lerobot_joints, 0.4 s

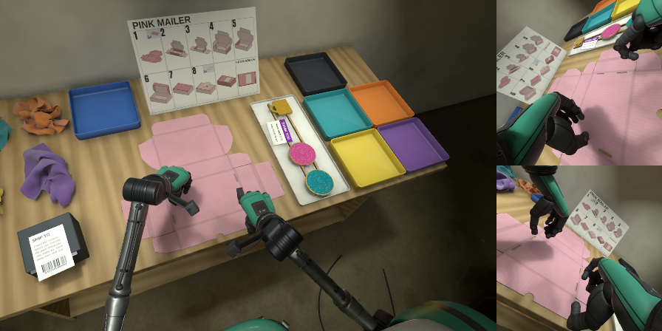R joints 6 16 -29 125 -12 -77 34, 456 -94 884, 22 0 -98, 98 0 22, 28, tips 16 17 106, 16 77 107, 6 44 74, -10 40 66, -21 39 60. L joints 37 13 -27 87 35 -75 -14, 561 55 876, -1 0 -100, -74 67 1, 23, tips 15 -28 124, 21 -66 125, 4 -67 125, -12 -68 122, -28 -70 109. Torso joints 288. Base. Camera 182 103 1654, 45 -29 -84, -35 -93 13
{"right_j1.pos": 5.7, "right_j2.pos": 15.7, "right_j3.pos": -28.8, "right_j4.pos": 125.4, "right_j5.pos": -12.1, "right_j6.pos": -76.5, "right_j7.pos": 33.5, "right_grip.pos": 29, "right_thumb_x.pos": 16.1, "right_thumb_y.pos": 17.3, "right_thumb_z.pos": 106.5, "right_index_x.pos": 16.2, "right_index_y.pos": 76.6, "right_index_z.pos": 107.4, "right_middle_x.pos": 5.9, "right_middle_y.pos": 43.6, "right_middle_z.pos": 73.8, "right_ring_x.pos": -9.8, "right_ring_y.pos": 40.0, "right_ring_z.pos": 65.7, "right_little_x.pos": -21.1, "right_little_y.pos": 38.7, "right_little_z.pos": 59.5, "left_j1.pos": 37.1, "left_j2.pos": 12.5, "left_j3.pos": -27.2, "left_j4.pos": 87.4, "left_j5.pos": 34.7, "left_j6.pos": -75.5, "left_j7.pos": -13.6, "left_grip.pos": 24, "left_thumb_x.pos": 15.2, "left_thumb_y.pos": -28.0, "left_thumb_z.pos": 123.7, "left_index_x.pos": 21.0, "left_index_y.pos": -65.7, "left_index_z.pos": 125.2, "left_middle_x.pos": 4.1, "left_middle_y.pos": -67.4, "left_middle_z.pos": 124.9, "left_ring_x.pos": -12.4, "left_ring_y.pos": -68.1, "left_ring_z.pos": 121.6, "left_little_x.pos": -27.6, "left_little_y.pos": -69.9, "left_little_z.pos": 109.4, "t1.pos": 287.8, "forward.pos": 0.0, "left.pos": 0.0, "turn_left.pos": 0.0}

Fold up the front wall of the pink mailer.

{"right_j1.pos": 2.1, "right_j2.pos": 15.2, "right_j3.pos": -32.3, "right_j4.pos": 122.4, "right_j5.pos": -19.2, "right_j6.pos": -69.6, "right_j7.pos": 38.0, "right_grip.pos": 29, "right_thumb_x.pos": 16.0, "right_thumb_y.pos": 17.1, "right_thumb_z.pos": 106.2, "right_index_x.pos": 16.2, "right_index_y.pos": 76.9, "right_index_z.pos": 107.5, "right_middle_x.pos": 5.9, "right_middle_y.pos": 43.6, "right_middle_z.pos": 73.7, "right_ring_x.pos": -9.9, "right_ring_y.pos": 39.9, "right_ring_z.pos": 65.5, "right_little_x.pos": -20.8, "right_little_y.pos": 38.7, "right_little_z.pos": 60.1, "left_j1.pos": 42.7, "left_j2.pos": 11.9, "left_j3.pos": -31.9, "left_j4.pos": 75.0, "left_j5.pos": 42.6, "left_j6.pos": -68.7, "left_j7.pos": -23.8, "left_grip.pos": 28, "left_thumb_x.pos": 15.2, "left_thumb_y.pos": -25.9, "left_thumb_z.pos": 124.5, "left_index_x.pos": 21.0, "left_index_y.pos": -66.9, "left_index_z.pos": 125.5, "left_middle_x.pos": 4.1, "left_middle_y.pos": -66.7, "left_middle_z.pos": 124.9, "left_ring_x.pos": -12.5, "left_ring_y.pos": -68.4, "left_ring_z.pos": 121.7, "left_little_x.pos": -27.6, "left_little_y.pos": -70.0, "left_little_z.pos": 109.4, "t1.pos": 287.2, "forward.pos": 0.0, "left.pos": 0.0, "turn_left.pos": 0.0}
